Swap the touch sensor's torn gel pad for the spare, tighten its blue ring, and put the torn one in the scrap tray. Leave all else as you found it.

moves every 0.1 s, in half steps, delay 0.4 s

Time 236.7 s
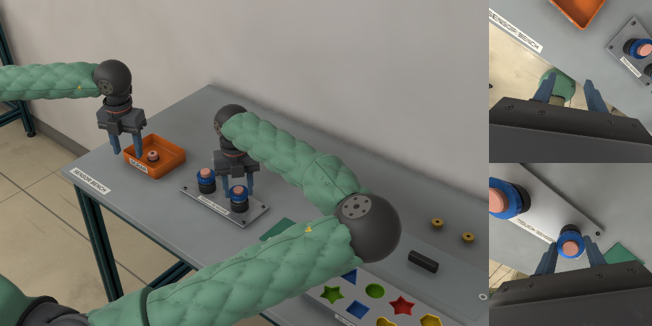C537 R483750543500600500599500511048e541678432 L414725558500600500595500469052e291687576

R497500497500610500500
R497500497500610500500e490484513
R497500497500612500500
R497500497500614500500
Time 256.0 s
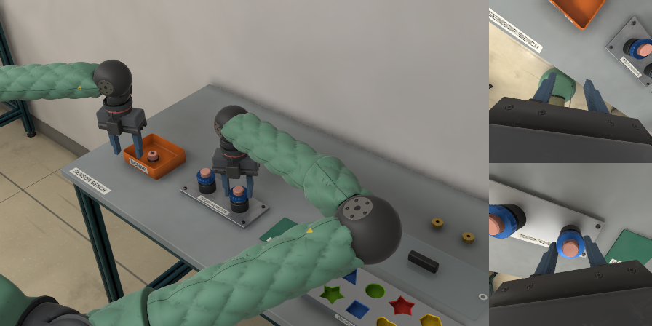C537 R483751543500600500597500475048e541678432 L414725558500600500595500469052e291687576

R497496497500614500500e488480514
R497496497500614500500
R497496497500612500500
R497496499500612500500e486476514
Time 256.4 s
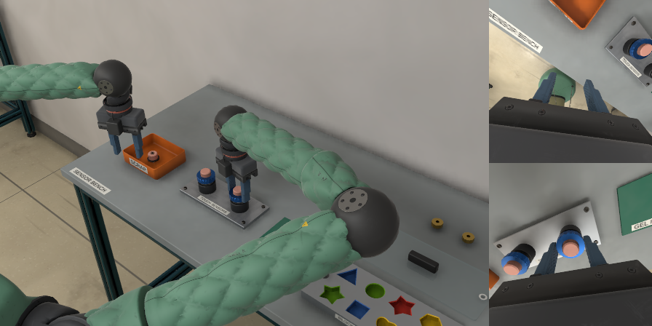C537 R483751543500600500554500416048e539674432 L414725558500600500595500469052e291687576

R497496499500614500500
R497496499500612500500
R497496499500612500500
R497496499500610500500e482474514
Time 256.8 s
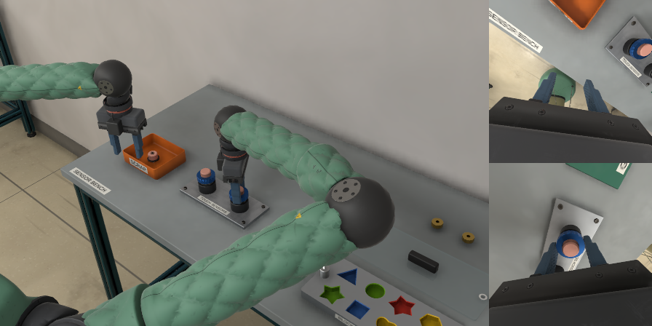C537 R483751543500600500474500403048e537668432 L414725558500600500595500469052e291687576

R497496499500610500500
R497496499500612500500
R497496499500612500500
R497496499500612500500
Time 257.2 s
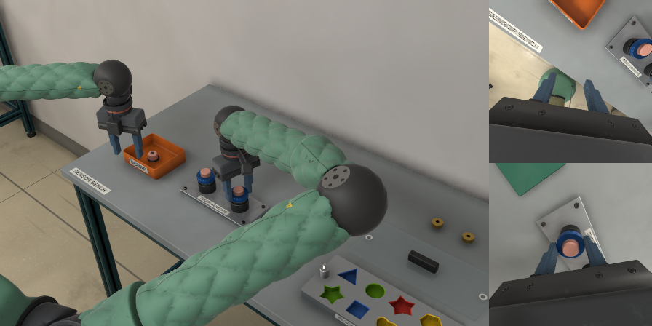C537 R483751543500600500411500455048e533661432 L414725558500600500595500468052e291687576

R497496499500612500500e473464518
R497496499500614500500
R497496499500612500500
R497496499500606500500
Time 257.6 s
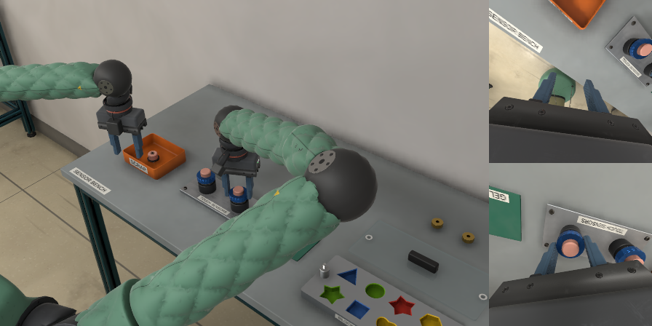C537 R483751543500600500406500534048e528653433 L414725558500600500595500469052e291687576

R497496499500578500500e486488519
R497496499500550500500e510516513
R499496498500524500500
hold
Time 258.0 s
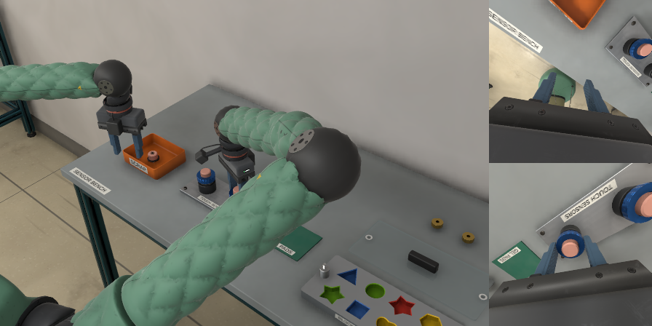C537 R483751543500600500463500593048e521644434 L414725558500600500595500469052e291687576

hold
R497496499501506497522
hold
hold
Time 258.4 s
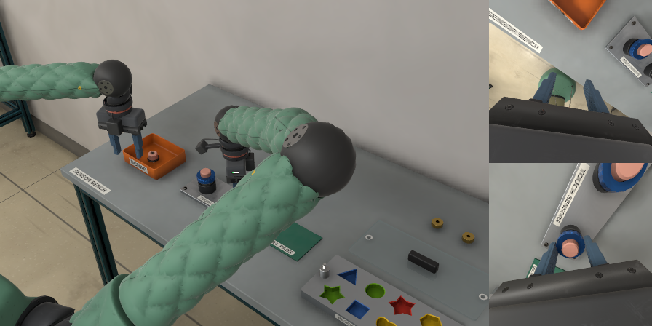C537 R483751543499600500500500600048e520643434 L414725558500600500595500469052e291687576

R497496499500504500500
hold
hold
R497494499e507512512
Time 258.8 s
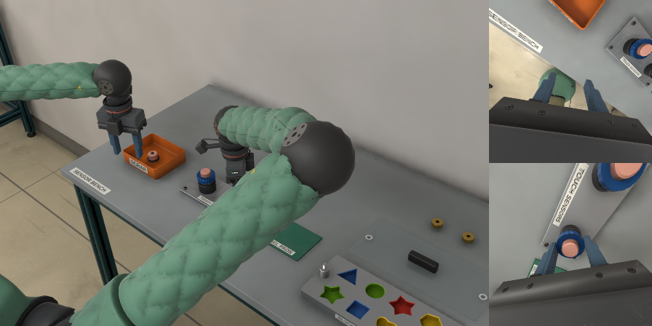C537 R483751543500600500501500600050e520642434 L414725558500600500595500469052e291687576

R497480499e519524503
R499462498e524530496
R498438496e513514490
R500418496
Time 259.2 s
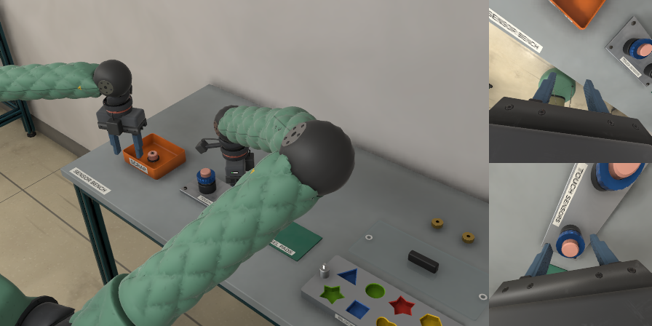C537 R483751543500600500503500600070e520642434 L414725558500600500595500468052e291687576

R508404494
R523404488
R545418479
R566438470
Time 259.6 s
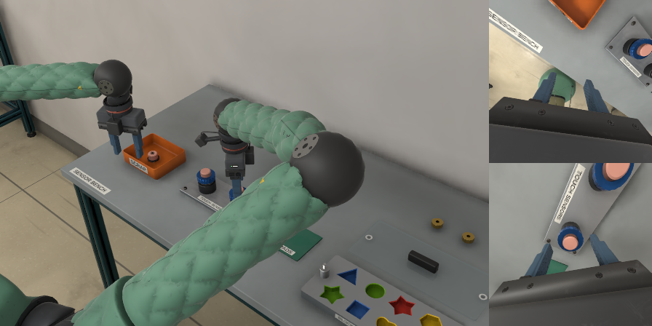C537 R483744543500600500503500600070e523645431 L415725558500600500595500468052e291686576

R575460467
R573472467e525532466
R556482472
R536488483
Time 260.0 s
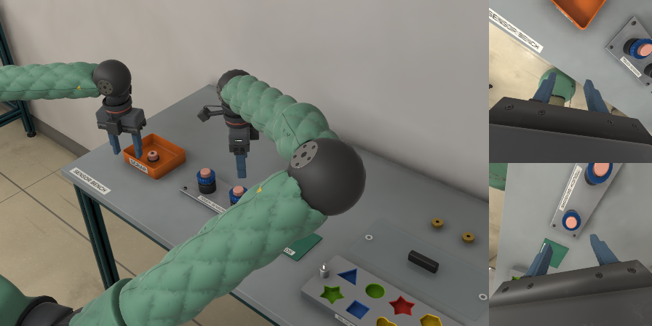C537 R487727542500600500503500600070e523643421 L414725558500600500595500469052e291687576

R516492491
hold
hold
hold
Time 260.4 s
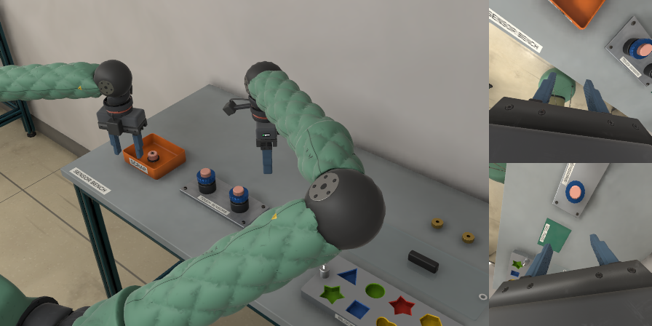C537 R503719535499600500503500600070e528649411 L414725558500600500595500469052e291687576

hold
hold
hold
R498496496
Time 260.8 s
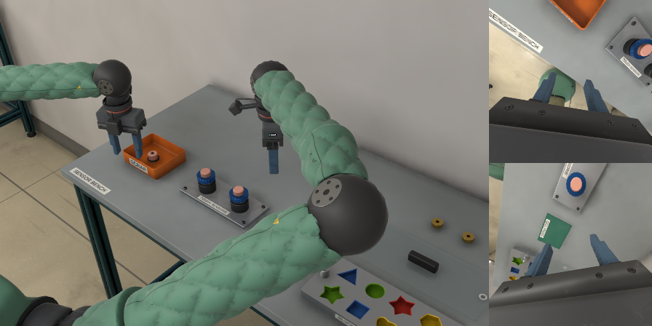C537 R506718534500600500503500600070e528650409 L414725558500600500595500469052e291687576

hold
hold
hold
hold
hold
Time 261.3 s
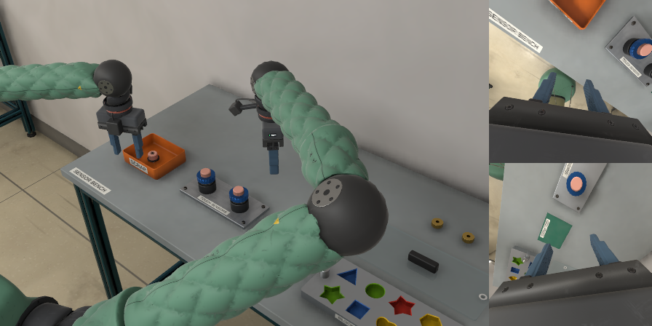C537 R506718533500600500503500600070e528650409 L414725558500600500595500468052e291687576

hold
hold
hold
hold
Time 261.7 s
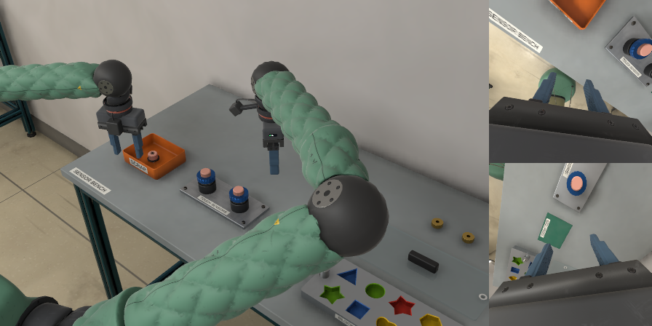C537 R507718533500600500503500600070e528650409 L414725558500600500595500469052e291687576

hold
hold
hold
hold
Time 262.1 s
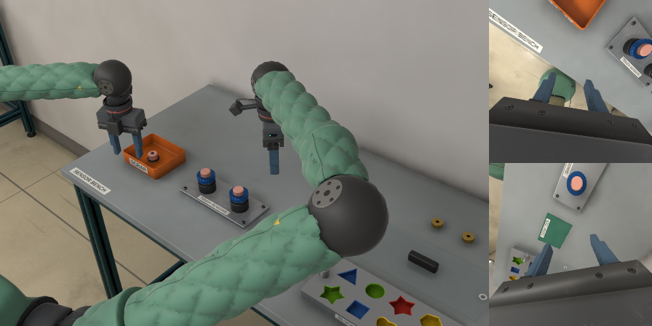C537 R506718533500600500503500600070e528650409 L414725558500600500595500469052e291687576

done
